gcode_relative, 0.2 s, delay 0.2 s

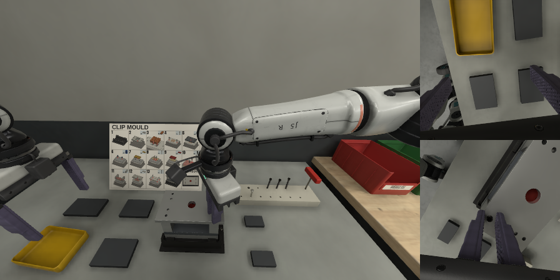R 384 -14 158, 1 0 -100, 92 40 0, 17. L 393 394 179, 0 0 -100, 100 -4 0, 128. Base. Camera 160 -1 527, 86 -1 -51, -1 -100 0

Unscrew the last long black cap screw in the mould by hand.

T1 G91 G1 X-0.3 Y0.2 Z0.2 A0.0 B0.0 C-0.1 S0.5
